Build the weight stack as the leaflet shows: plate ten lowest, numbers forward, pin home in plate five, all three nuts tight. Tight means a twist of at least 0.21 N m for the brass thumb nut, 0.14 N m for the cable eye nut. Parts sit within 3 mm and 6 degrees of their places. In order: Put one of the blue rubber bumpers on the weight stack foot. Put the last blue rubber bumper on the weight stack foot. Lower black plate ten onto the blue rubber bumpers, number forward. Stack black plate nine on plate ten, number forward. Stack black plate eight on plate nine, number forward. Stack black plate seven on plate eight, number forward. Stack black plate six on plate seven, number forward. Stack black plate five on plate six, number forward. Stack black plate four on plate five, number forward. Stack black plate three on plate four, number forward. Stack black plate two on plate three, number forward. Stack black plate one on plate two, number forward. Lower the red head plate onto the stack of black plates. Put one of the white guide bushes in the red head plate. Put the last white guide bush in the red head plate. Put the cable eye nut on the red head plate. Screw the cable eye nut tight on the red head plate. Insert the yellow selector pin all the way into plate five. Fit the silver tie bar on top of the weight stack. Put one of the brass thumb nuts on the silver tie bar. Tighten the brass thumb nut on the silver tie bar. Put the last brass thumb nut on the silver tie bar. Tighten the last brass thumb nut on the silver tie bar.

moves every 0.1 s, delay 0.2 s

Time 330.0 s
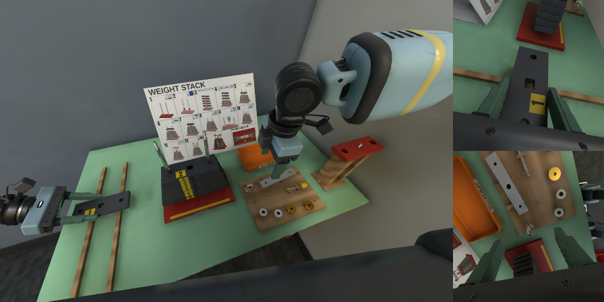C549 R528587315500600500515500401074e600515295 L402613297580554526531500405056e353551213 E493549

L513482508
L507489505
hold
hold
hold
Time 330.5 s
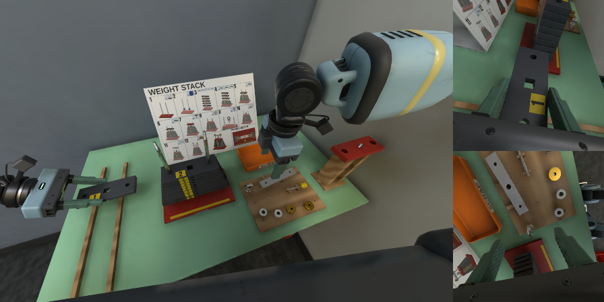C549 R528587315500600500515500401074e600515294 L410601302581553526531500405056e353550215 E493549

L507490504
L515480509
L524470515
L529464519e502502520
L533460520
